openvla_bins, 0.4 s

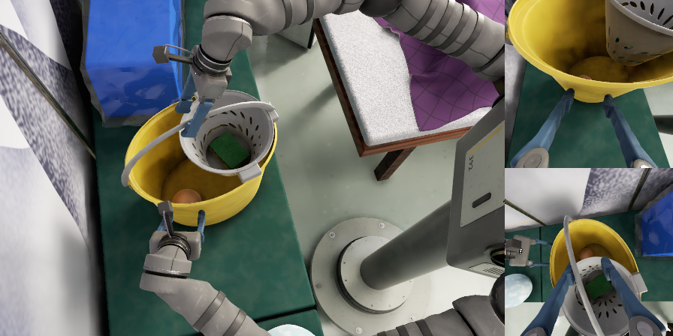R -140 -104 864, -40 55 74, -28 -84 47, 51. L -161 120 968, -2 -29 96, 100 2 3, 60. Camera 1127, 2 -39 -92

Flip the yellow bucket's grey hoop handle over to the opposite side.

114 105 150 75 144 135 105 128 128 128 128 128 128 124
